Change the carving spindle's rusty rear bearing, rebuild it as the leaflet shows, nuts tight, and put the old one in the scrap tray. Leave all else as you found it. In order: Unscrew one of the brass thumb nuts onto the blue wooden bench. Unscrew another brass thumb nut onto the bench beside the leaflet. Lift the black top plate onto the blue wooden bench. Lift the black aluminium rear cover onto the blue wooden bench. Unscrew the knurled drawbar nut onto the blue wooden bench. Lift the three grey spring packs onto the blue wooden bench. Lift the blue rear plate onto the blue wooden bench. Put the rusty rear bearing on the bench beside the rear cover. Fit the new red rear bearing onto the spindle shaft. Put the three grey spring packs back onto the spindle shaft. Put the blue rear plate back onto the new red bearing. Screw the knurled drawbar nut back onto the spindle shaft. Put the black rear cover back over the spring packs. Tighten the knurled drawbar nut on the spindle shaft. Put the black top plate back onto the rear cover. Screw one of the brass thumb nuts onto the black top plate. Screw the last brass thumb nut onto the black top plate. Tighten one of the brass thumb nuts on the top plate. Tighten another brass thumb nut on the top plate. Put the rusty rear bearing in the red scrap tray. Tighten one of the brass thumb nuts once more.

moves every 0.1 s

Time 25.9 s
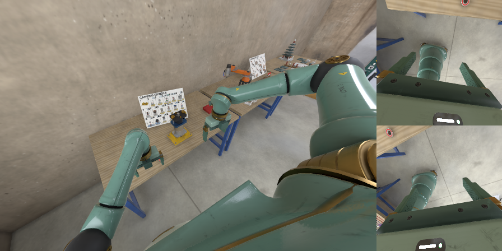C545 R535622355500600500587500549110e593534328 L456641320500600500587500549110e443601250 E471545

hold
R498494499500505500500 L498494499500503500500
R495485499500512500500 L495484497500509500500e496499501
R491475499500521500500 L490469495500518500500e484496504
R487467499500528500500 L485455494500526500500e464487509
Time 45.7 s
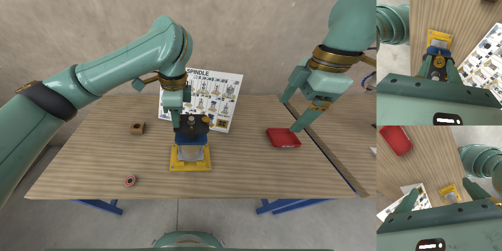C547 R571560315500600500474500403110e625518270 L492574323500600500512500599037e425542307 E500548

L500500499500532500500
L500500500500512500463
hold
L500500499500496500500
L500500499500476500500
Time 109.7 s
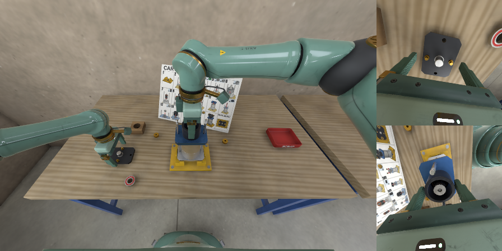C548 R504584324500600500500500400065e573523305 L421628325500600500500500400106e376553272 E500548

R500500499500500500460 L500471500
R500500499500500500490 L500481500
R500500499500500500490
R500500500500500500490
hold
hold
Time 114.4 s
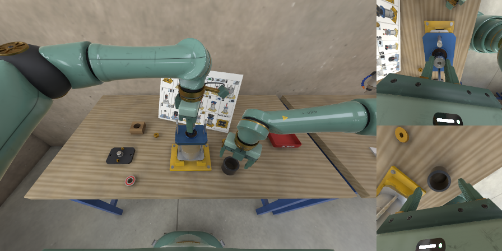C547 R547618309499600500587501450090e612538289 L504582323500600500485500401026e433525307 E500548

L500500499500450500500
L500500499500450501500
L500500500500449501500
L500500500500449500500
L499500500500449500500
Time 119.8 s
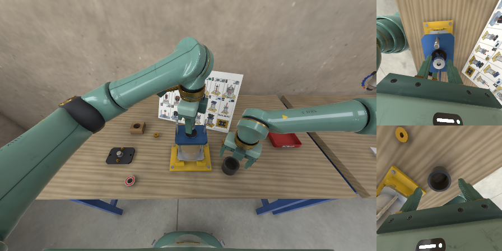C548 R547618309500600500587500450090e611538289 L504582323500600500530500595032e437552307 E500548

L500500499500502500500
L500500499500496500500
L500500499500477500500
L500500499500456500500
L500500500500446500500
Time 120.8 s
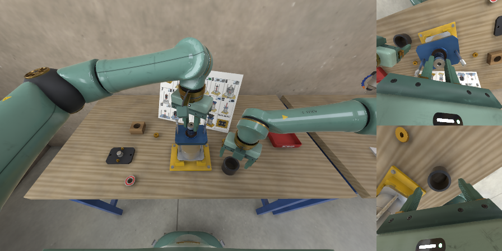C547 R547618309500600500587500450090e611538289 L504582323500600500408500539027e433536308 E500548

L499499500500444500500
L499499500500444500500
L500499500500445501500
L500499500500445501500
L499499500500444501500
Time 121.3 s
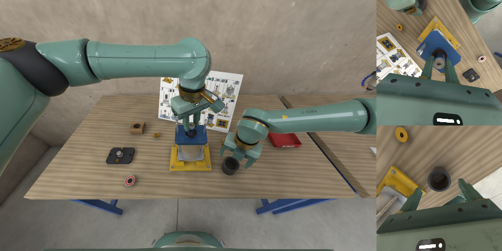C547 R547618309500600500587500450090e611538289 L504582323500600500421501439027e433524307 E500548

L499499500500444501500
L499499500500445501500
L499499499500444501500
L499499499499444500500
L499499499499445500500
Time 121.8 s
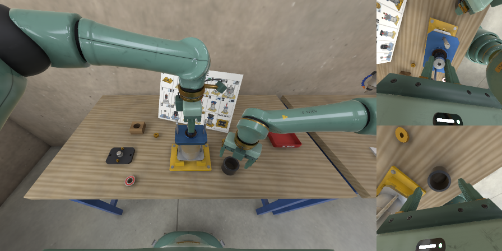C548 R547618309500600500587500450090e611538289 L504582323501600500503500400027e435513304 E500548

L499499499499445501500
L499499499499445501500
L500499499500444501500
L500499499500444501500
L499499499500445500500e508486493
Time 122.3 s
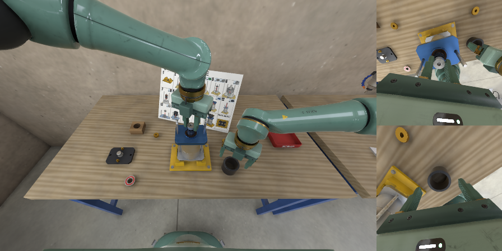C548 R547618309500600500587500450090e611538289 L504582323500600500592500462027e440502299 E500548

L499499499500445500500e503494497
L499499499500444500500e500500500
L500499499500444500500e499502501
L500499499500444500500e500500500
L500499499500449500500e504496498
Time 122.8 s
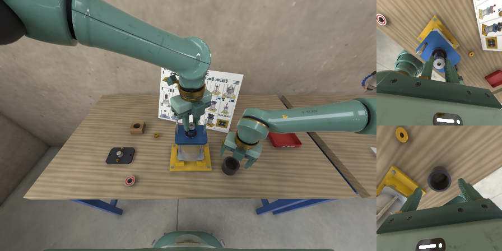C548 R547617309500600500587500450090e612538289 L504581323500600500580500560027e440500298 E500548

L500499499500467500500
hold
hold
L500499499500500500500
L500499499500500500510
hold
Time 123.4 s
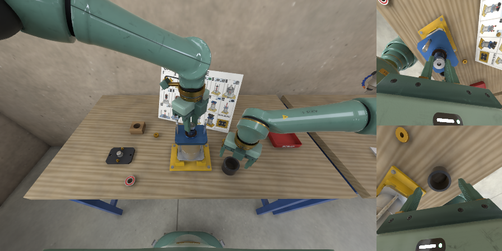C548 R547617309500600500587500450090e612538289 L504581323500600500567500574032e441499298 E500548

L500499499500504500500
L500499499500524500500
L500500499500544500500
L499500500500554500500
L499500500500556500500
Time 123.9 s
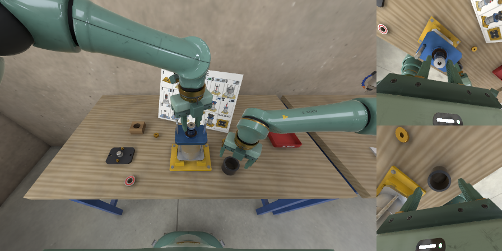C548 R547617309500600500587500450090e612538289 L504581323500600500596500529037e438505301 E500548

L500500500500556500500
L500500500500555500500
L500500500500555500500
L500500499501556500500
L500500499501556500500
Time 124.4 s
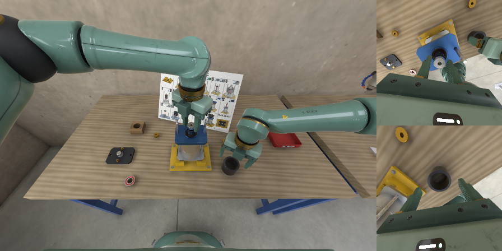C548 R547617309500600500587500450090e612538289 L504581323500600500573500431037e434517305 E500548

L500500499500556500500
L500500500500555500500
L500500500500555500500
L500500499500555500500
L500500499500555500500
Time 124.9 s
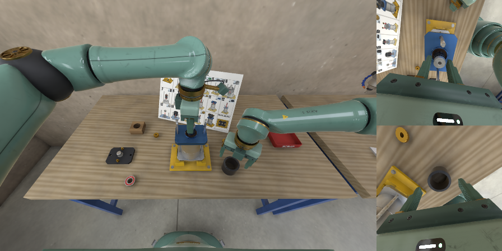C548 R547617309500600500587500450090e612538289 L504581323500600500477500403037e433529307 E500548

L500500499500556500500
L500500499501556500500
L500500500501555500500
L500500500500555500500e504523500
L500500499500555500500
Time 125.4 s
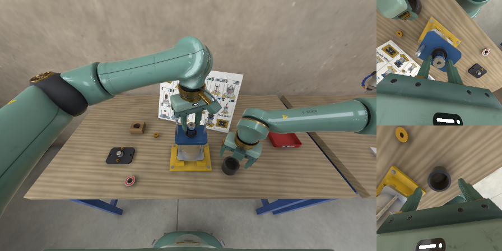C548 R547617309500600500587500450090e611538289 L504581323500600500404500471037e434540308 E500548

L500500499500555500500
L500500499500556500500
L500500499500556500500
L500500500500555500500e503510499
L500499500500556500500e500502500
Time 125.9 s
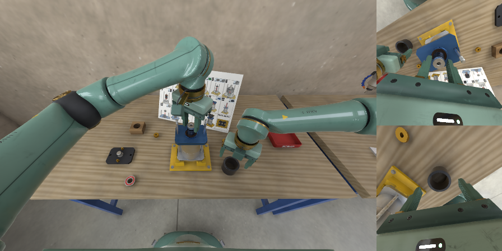C548 R547618309500600500587500450090e611538289 L504581323500600500427500568037e436549307 E500548

L500499499500555499500e499498500
L500500499500555499500e498498500
L499500499500555500500
L499499500500552500500
L500499500500533500500
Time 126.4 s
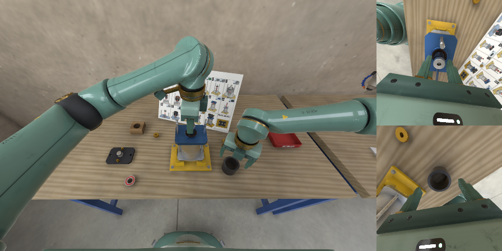C548 R547618309500600500587500450090e611538289 L503581323500600500520500598037e437550307 E500548

L500500499501512500463
L500500499
L500500500500496500500
L500500500500477500500
L500500499500456500500
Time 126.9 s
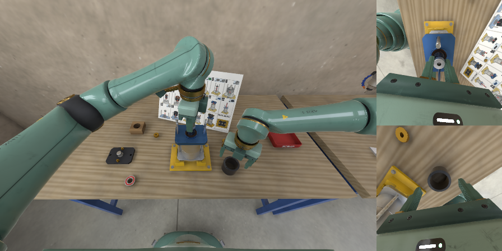C547 R547617309500600500587500450090e612538289 L504581323500600500517500599025e437550307 E500548

L500500499500446500500
L500499500500444500500
L500499500500444500500
L500499500500445500500
L500499500500445500500
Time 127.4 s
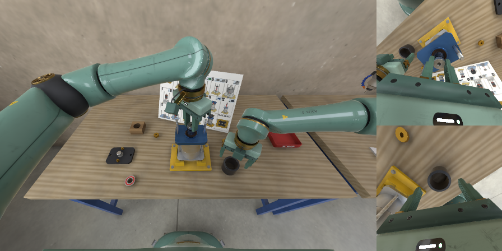C547 R547618309500600500587500450090e611538289 L504581323500600500424500565025e433538308 E500548

L500499500500444501500e498481499
L500499500500444501500
L500499500500444501500
L499499500500444500500
L499499500500444500500
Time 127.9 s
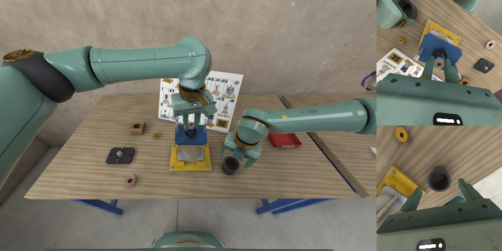C547 R547618309500600500587500450090e611538289 L504581323501600500406501467025e432527307 E500548

L499499500500445501500
L500499500500444501500
L499499500500444501500
L499499499500445501500
L499499499500445501500
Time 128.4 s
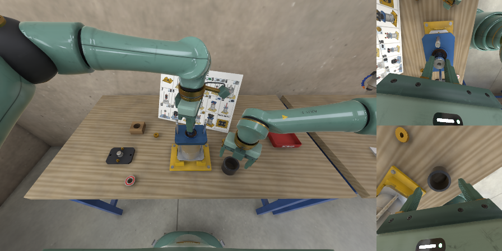C547 R547618309500600500587500450090e611538289 L504581323500600500482500402025e434515305 E500548

L499499499499445500500
L499499499499445500500
L500499499500444501500
L500499499500444501500e512475489
L499499499499445500500
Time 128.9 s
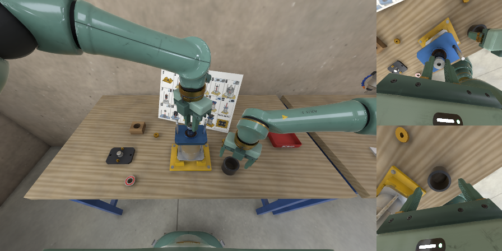C548 R547618309500600500587500450090e611538289 L504581323500600500576500435025e439503300 E500548

L499499499499445500500e506488494
L500499499500444500500e502498499
L500499499500444500500e501500500
L500499499500445500500e501500500
L500499499500445500500e501498499
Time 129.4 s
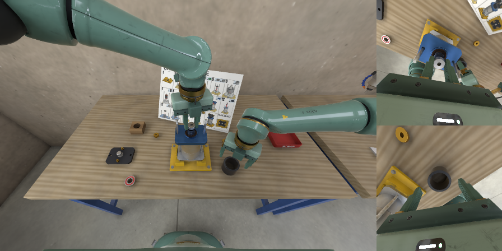C548 R547617309500600500587500450090e611538289 L504581323500600500594500533025e440500298 E500548

L500499499500448500500
L500499499500467500500
L500499499500488500500
hold
L500499499
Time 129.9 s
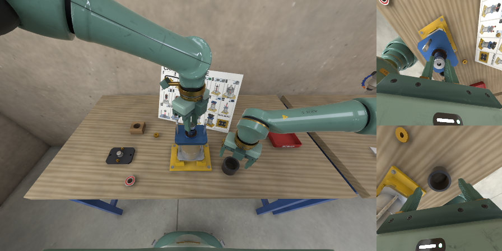C548 R547618309500600500587500450090e612538289 L504581323500600500567500575025e442498297 E500548

hold
hold
hold
L501498498
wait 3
L500498499499500500512
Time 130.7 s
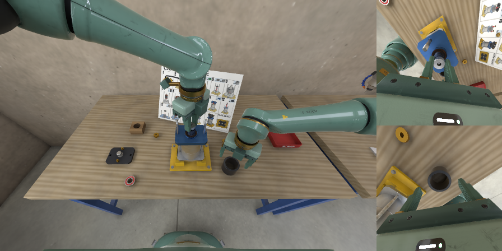C548 R547618309500600500587500450090e612538289 L504581323500600500567500575026e442497297 E500548

L500498499499504500500
L500499499500524500500
L500500499500544499500
L499500499500554500500
L499500500500555500500
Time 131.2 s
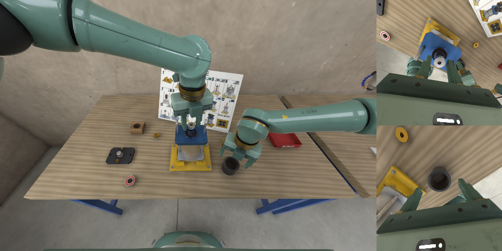C548 R547618309500600500587500450090e612538289 L504581323500600500598500518037e438504300 E500548

L500500500500555500500
L500500499500555500500
L500500499500556500500
L500500500500556500500
L500500500500556500500
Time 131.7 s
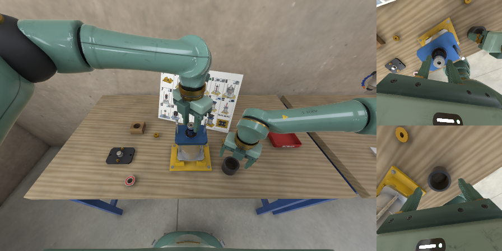C548 R547618309500600500587500450090e611538289 L504581323500600500565500424037e434516305 E500548

L500500500500555500500
L500500499500555500500
L500500499500555500500
L500500499501556500500
L500500500501556500500
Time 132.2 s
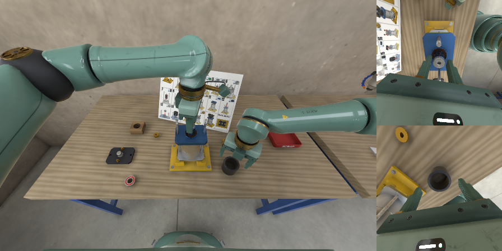C548 R547618309500600500587500450090e611538289 L504581323500600500467500406037e433528307 E500548

L500500499500555500500e500524502
L500500499500556500500
L500500499500555500500
L500500499500555500500
L500500500500555500500e504522500
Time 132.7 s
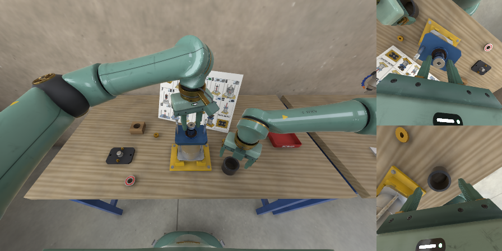C548 R547618309500600500587500450090e611538289 L504581323500600500402500481037e434539308 E500548

L500500500500555500500
L500500499500555500500
L500499499501555500500
L500500499500556499500e502507499
L500500500500556500500e499499500
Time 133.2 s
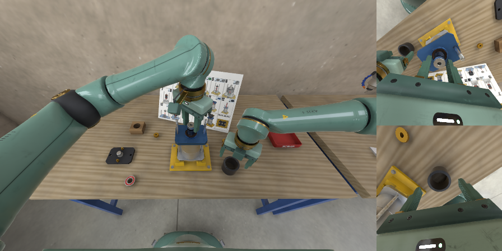C548 R547617309500600500587500450090e611538289 L504581323500600500435500576037e436548307 E500548

L499499500500556500500e500499500
L500499499500555500500e500501500
L500500499500556499500
L500500499500552500500
L500500500500533500500
